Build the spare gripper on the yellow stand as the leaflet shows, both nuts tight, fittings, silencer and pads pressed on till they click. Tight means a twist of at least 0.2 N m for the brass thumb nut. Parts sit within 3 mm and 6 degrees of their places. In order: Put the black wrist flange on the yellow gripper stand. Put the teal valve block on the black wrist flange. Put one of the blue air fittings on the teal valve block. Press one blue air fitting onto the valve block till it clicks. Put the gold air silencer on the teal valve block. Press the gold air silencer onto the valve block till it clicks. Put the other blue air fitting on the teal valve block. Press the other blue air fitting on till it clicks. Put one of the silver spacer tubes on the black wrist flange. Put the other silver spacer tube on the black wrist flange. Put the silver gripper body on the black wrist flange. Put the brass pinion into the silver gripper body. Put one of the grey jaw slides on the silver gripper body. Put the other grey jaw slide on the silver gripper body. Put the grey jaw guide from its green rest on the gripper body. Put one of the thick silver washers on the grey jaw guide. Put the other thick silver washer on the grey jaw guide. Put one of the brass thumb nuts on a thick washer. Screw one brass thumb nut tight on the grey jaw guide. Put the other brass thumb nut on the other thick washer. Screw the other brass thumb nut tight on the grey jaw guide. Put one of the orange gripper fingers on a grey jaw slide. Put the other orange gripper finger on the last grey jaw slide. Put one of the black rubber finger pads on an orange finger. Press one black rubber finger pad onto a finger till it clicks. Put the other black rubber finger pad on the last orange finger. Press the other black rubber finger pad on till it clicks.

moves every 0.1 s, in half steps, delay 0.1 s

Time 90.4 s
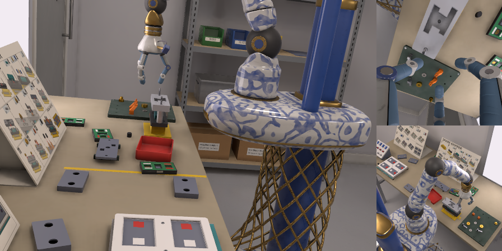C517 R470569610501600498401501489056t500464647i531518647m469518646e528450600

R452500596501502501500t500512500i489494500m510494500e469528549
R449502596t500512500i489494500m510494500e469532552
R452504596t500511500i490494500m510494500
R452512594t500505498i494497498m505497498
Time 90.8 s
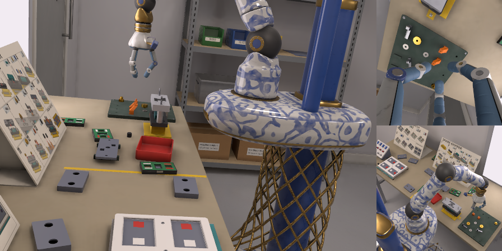C517 R459570632501600498401501489028t500479647i519511647m480511647e520457611

R452526591t500514493i482490490m517490491
R454540587t500502500i498499500m502499500
R459554580t500507498i492495496m508495497
R463568573t500512494i485491491m515491491
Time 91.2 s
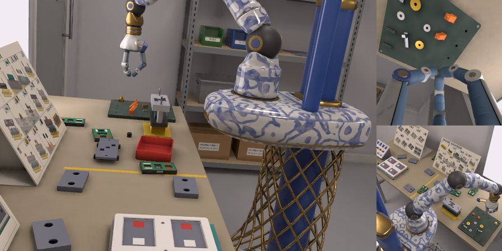C517 R448580653501600498401501489008t500487644i509505643m490506643e510470623

R466576567t500499501i501500501m499501501
R471568555t500493504i509505505m492505505
R478550538
R486528520
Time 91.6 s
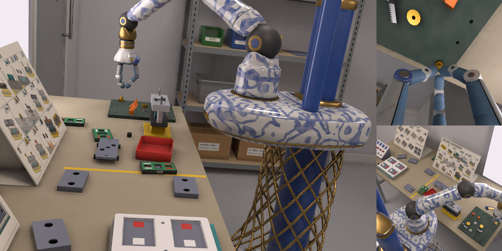C517 R443592663501600498401501489014t500484646i513507645m487508646e503486631

R495512507m498501501
Rt500499500i501501501
hold
hold
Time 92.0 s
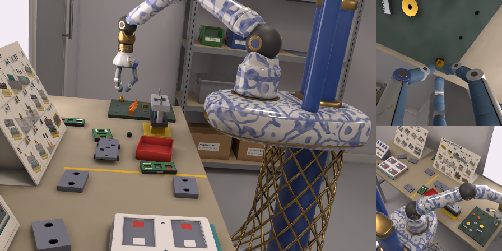C517 R442594664500600499401500489019t500483646i515509647m485509646e503487631

hold
R499512499
R499526499501502499500
R499532501
R499528501501500501500t500502500i497498500m502499500
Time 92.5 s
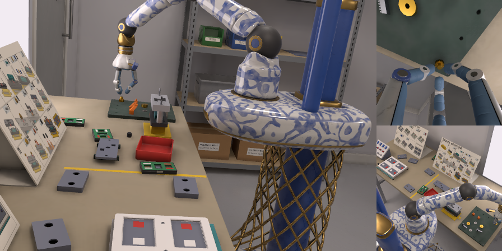C517 R442598664501600499400501490019t500483646i515509647m485509646e501490631

R500520500t500505500i495497500m504498500
R501512499
Rt500505500i495497500m504498500
Rt500505500i495497500m504497500
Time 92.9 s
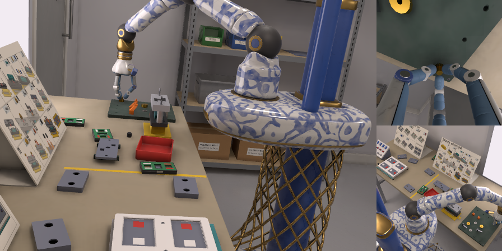C517 R442601664500600499400500490011t500487646i511507647m488507647e500492632

R500500500t500501500i498499499m501499500
Rt500503498i494497496m505497497
R500498500t500506496i491495493m509495494
R500484500i491495495
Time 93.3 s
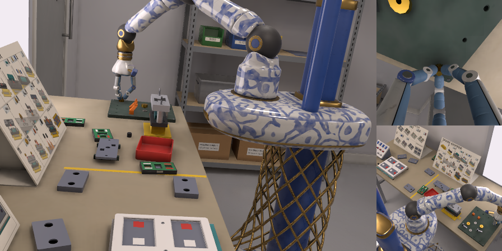C517 R442601664500600499400500490008t500488646i510506646m489506646e501491632

R500462500m508496496
R500434500i492496496m507496496
R501412499
R503400495t500505497i493496496m506496496
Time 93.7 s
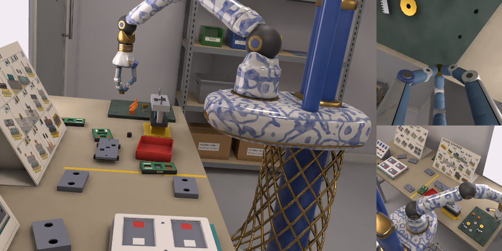C517 R442585664499600500400499490008t500488646i510506646m489506646e504484630

R508400488i492495496m507496496
R519412467
R530430446499502499500
R540454427
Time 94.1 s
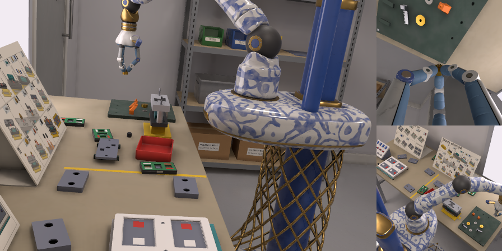C517 R446569657499600500400499491008t500488646i510505647m489506646e511470623

R547478415499502499500
R550492412499504499500e541448458
R551498409
R550500412499502499500
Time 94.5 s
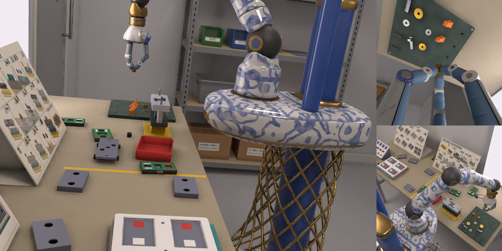C517 R457566638499600500400499493008t500488646i510505647m489506646e520458613

R549500411499504499500
R551500409
R551500409499502499500
R549500411499502499500
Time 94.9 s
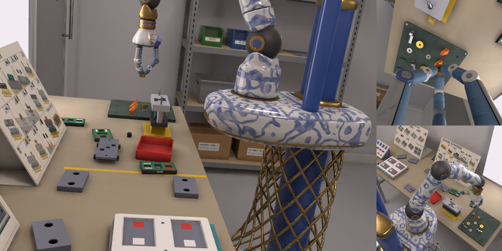C517 R468566619499600500400499495008t500488646i510505647m489506646e528450602

R551500409499504499500
R550500412
R549502414499502499500
R546514416
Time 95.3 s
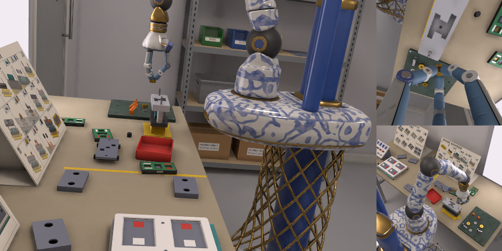C517 R479566599500600501400500497008t500488646i510505647m489506646e537445593

R540528427499502499500
R525536453
R510534481
R502522496
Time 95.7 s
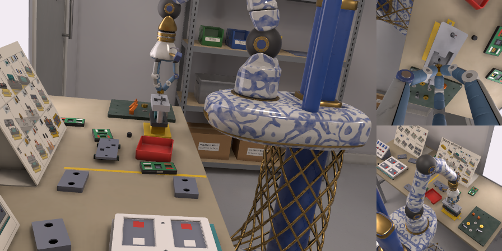C517 R486573588500600501400500498008t500488646i510505647m489506646e535446590

hold
hold
hold
hold
hold
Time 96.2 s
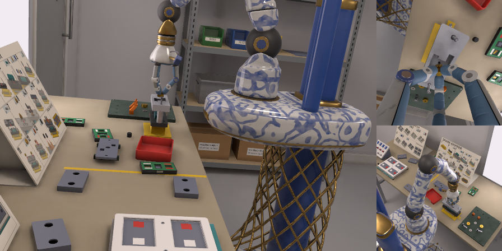C517 R485574588500600500400500498008t500488646i510505647m489506646e534446591

R501504499
R501510499
R501512499499500499500
R501510499
R500508500
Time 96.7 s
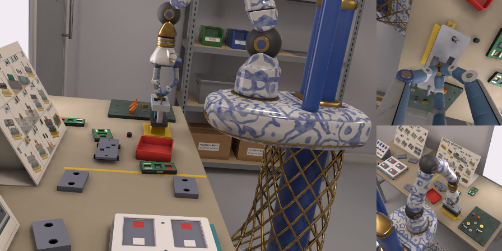C517 R486576588501600500400501498008t500488646i510505647m489506646e532447591

R500508500
R500510500
R500510500
R500506500
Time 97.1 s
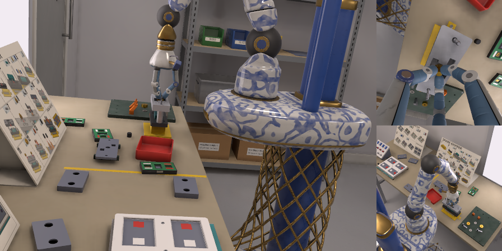C517 R486578588501600500400501498008t500488646i510505647m489506646e530447591

R500504500
Rm507495496
hold
hold
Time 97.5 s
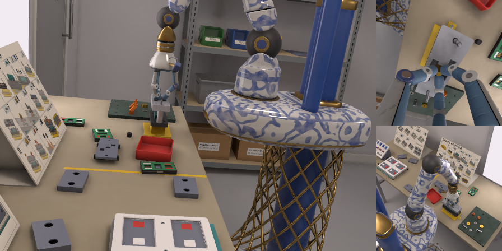C517 R486579588501600500400501498008t500488646i510505646m489506646e529448592

Rt500503499i496498498m503498498
Rt500501500i500500501m500501500
Rt500499500i501501500m499501500
Rt500498500i502501500m499501500
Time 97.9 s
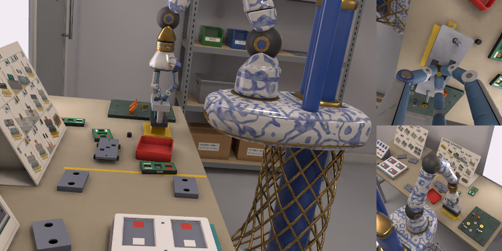C517 R486579588501600500400501498009t500487646i510506647m488506646e530448592

Rt500498500i503501500m498501500
Rt500498500i503501500
Rm498501500
Ri503501500m497502500
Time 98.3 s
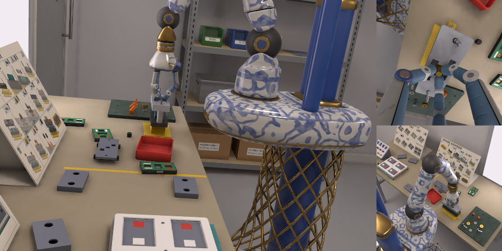C517 R486579588501600500400501498012t500485646i511506646m488507646e530448592

R500492500i503501501
R500476500i503501501
R503460516t500498500i504503501
R508450542500496500500i503502500m499501501
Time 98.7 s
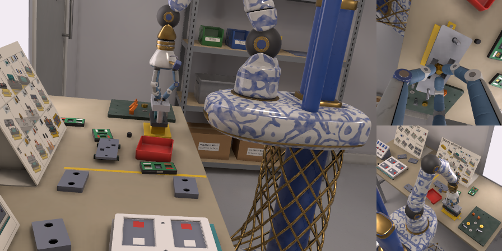C517 R486575588501600500400501498016t500484646i514507647m485508646e534446591

R510458566500494500500t500498500
R512480586500492500500
R513498596500490500500t500499500
R513508596501490499500
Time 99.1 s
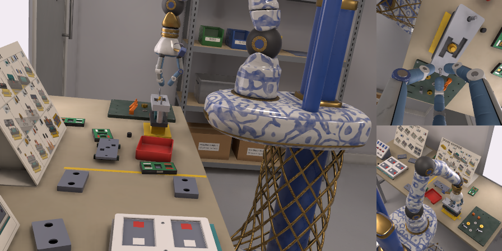C517 R488569607500600499400500492021t500482646i516509647m484509647e540444594

R513526590501492499500
R510550577501494499500
R507572556503494500500e451530560
R504586531e443538556
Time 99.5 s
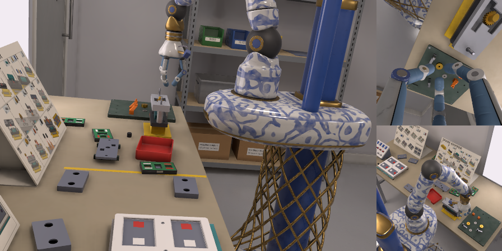C517 R490577622501600499401501487021t500482646i516509647m484509647e533449606

R501578513
R500558503
R501532499
R500512497
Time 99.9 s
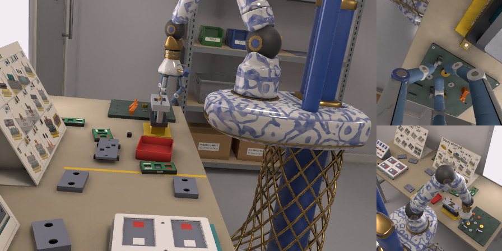C517 R491592625500600499401500486021t500482646i516509647m484509647e523455612

R499502499500500500500
hold
hold
R501514499
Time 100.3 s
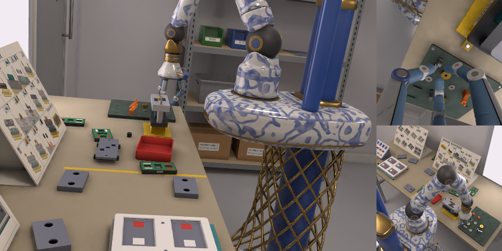C517 R491592625501600499401500486021t500482646i516509647m484509647e523456612

R501528499
R500532500
R500528500t500502500i498499500m502499500
R500520500t500504500i496498500m504497500
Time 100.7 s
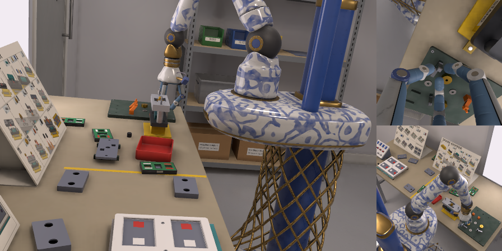C517 R491599625501600499401501486021t500482646i516509647m484509647e518460614

R500512500i496498500m504497500
R500506500t500504500i496498500m505497500
Rt500504500i496498500m505498500
Rt500504500i496498500m505498500
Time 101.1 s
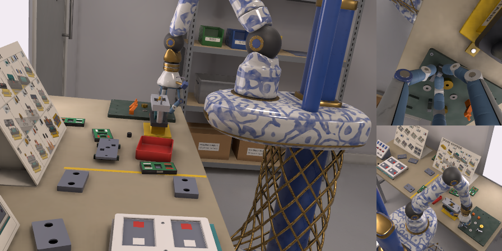C517 R491600625500600499401500486011t500487646i512507647m489506647e517461615

Rt500504501i499500500m500500499
R500496500t500501499i496498498m504498498
R500482500t500504497i492495495m509495495
R500462500t500507495i488493493m513493493
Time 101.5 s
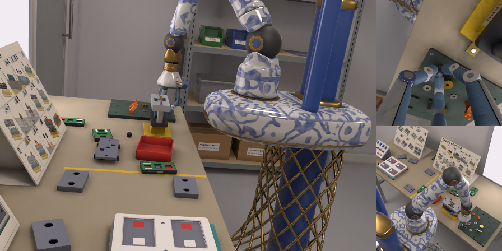C517 R491599625501600499401500486009t500488647i512507647m489506647e518460614

R501434499t500506496i490495494m511494494
R501412499t500506497m510495495
R500402494t500506497i488495494m511495494
R497402484500500497500t500507497m512495494
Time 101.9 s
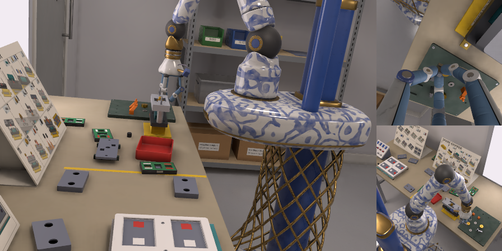C517 R491581625500600500401500486007t500489646i511505646m490505647e532450607

R490414458499500493500
R484432434499502490500
R479458417501502489500
R476482404499500487500
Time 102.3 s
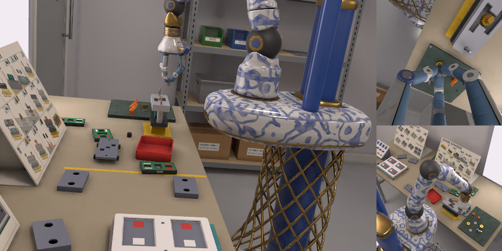C517 R489566614505600500401505487007t500489646i511506646m490505647e539445596

R473494401499500487500
R475502399499500487500
R477514405499500487500
R479528417501500489500
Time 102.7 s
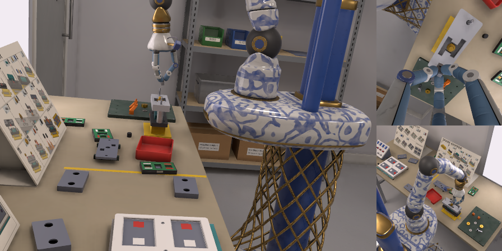C517 R483566590516599501402516487007t500489646i511506646m490505647e531447592

R487536447499500493500
R496536477
R499520496
R500506500
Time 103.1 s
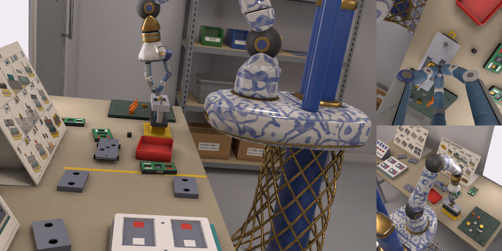C517 R482573583520598501403520487007t500489646i511506646m490505647e523451592

hold
hold
R500504500507506502500
R501510499511512503500
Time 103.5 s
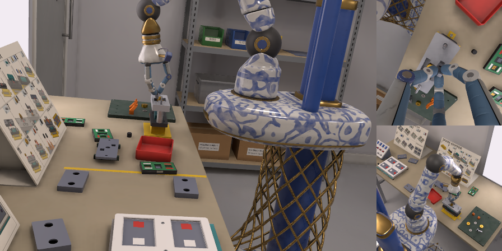C517 R482574583519598503402519489007t500489646i511506646m490505647e523451591

R501510499507508502500
R500508500503502500500i487496494m512496494
hold
R500502500
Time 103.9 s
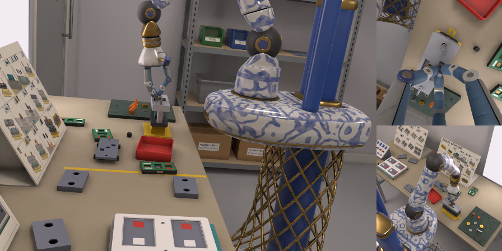C517 R482575583518598506402519493007t500489646i511506647m490505647e522451590

R499500499
R497500500
R500502500500500506500
R504504502498500513500
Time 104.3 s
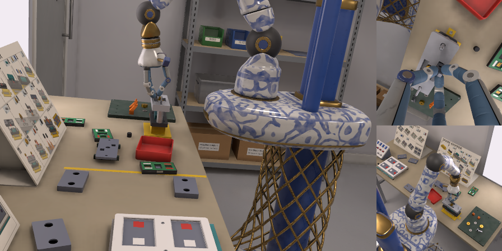C517 R481576583518598506402518493007t500489646i511506647m490505647e522451590

R508504500498500518500
R508506500497500521500
R507508502498500518500
R506506500498500513500
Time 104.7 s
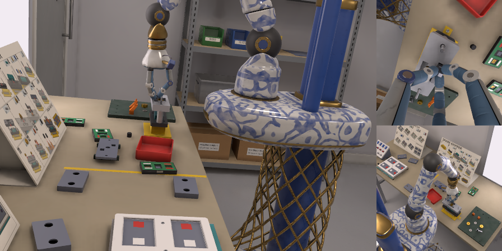C517 R482577583504600504400504493007t500490646i511506647m491506647e528448589

R503502500498500507500
R500502500
hold
hold
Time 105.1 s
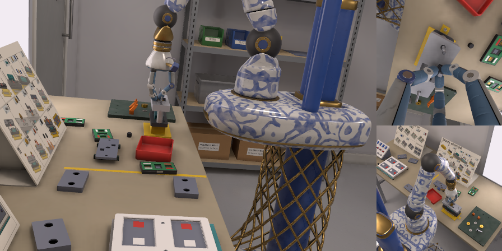C517 R483578583500600503400500493007t500490646i511506647m491506647e528448589

R501500499
hold
hold
hold
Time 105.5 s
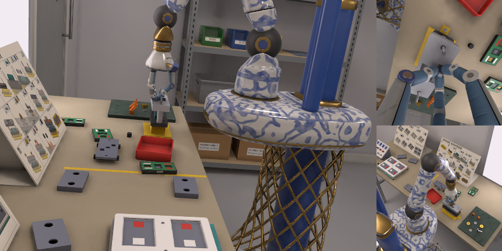C517 R483578583500600503400500493007t500490646i511506647m491506647e529448589

R501500499t500505497i486495492m512495493
hold
hold
hold
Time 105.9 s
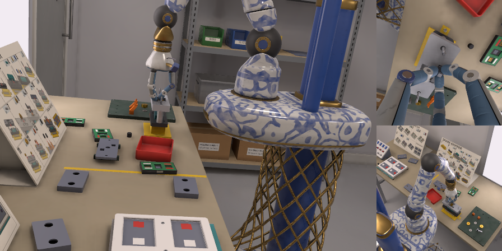C517 R483578583500600503400500493007t500489645i511506646m490506646e529448589

Rt500504498i490497495m509496495
Rt500501500i496499499m503499499
Rt500499500i501500500m499500500
Rt500499500i501501500m499501500
Rt500498500i502501500m499501500
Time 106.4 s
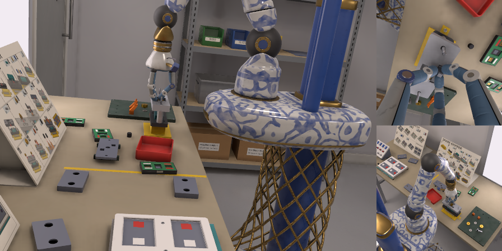C517 R483578583500600503400500493011t500488646i513507647m488506647e529448589

Rt500497500m499501500
Rt500497500i503502500m498502500
R499500499i502501500
Rm497502500
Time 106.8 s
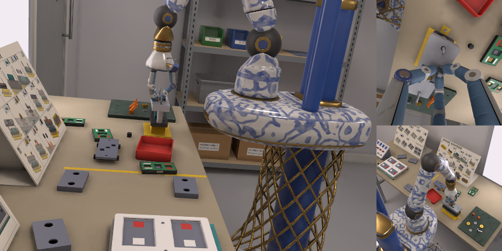C517 R483578582500600503400500493016t500485646i515508647m487508647e528448589

Rt500499501
R501496501t500498501
R501480501
R500464506500506500500t500498500i501501500m499500500
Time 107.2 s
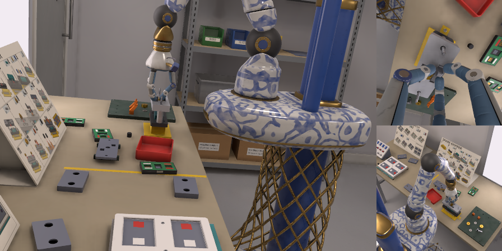C517 R483575583500600503400500494019t500483647i515508647m485509647e530447589

R498462528499528501500t500498500
R497468554499554501500
R496482573499574501500
R495494585499586501500
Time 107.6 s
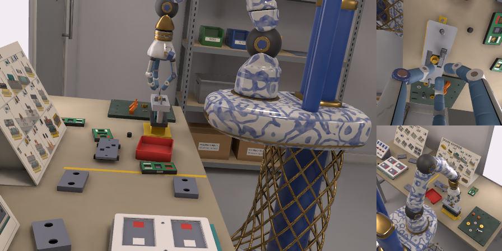C517 R482570593499600502405499530021t500482647i516509647m484509647e536445590

R496500586499588501500
R495498588499588501500
R495500588499588501500
R496504589499586501500
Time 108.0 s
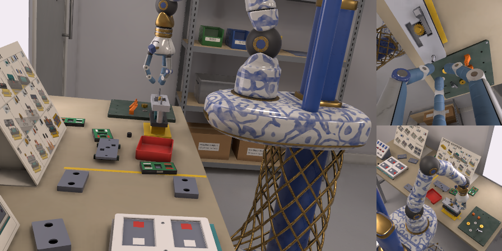C517 R481570612500600500446500584021t500482647i516509647m484509647e533447595

R496514592500580500500e474516537
R495526596500570500500e464524543
R495544593500550500500
R495558585500530500500
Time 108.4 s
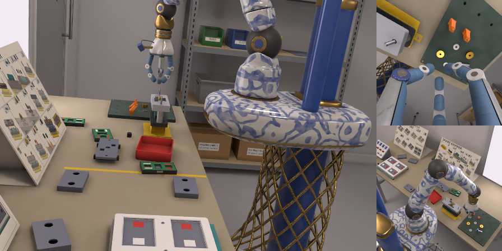C517 R480576633501600499496501600021t500482647i516509647m484509647e525452604

R496568576
R496570571501502501500
R497556554
R498538534
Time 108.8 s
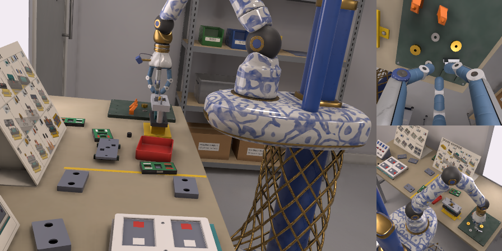C517 R479590649501600498503502600021t500482647i516509647m484509647e516462617

R499518514
hold
hold
R500500500
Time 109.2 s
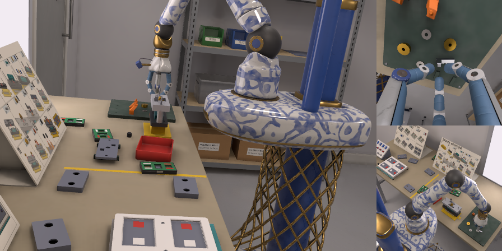C517 R479592650500600499502501600021t500482647i516509647m484509647e515464618

R500504500
R499514499
R499524499
R499530499
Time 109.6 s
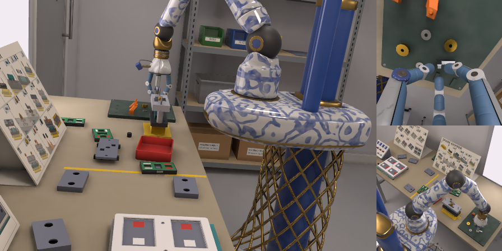C517 R479595650500600499502501600021t500482647i516509647m484509647e513466619

R500530500t500503500i497498500m503498500
R500520500t500505500i495497500m505497500
R500512500t500505500
Rt500505500i495497500m505497500
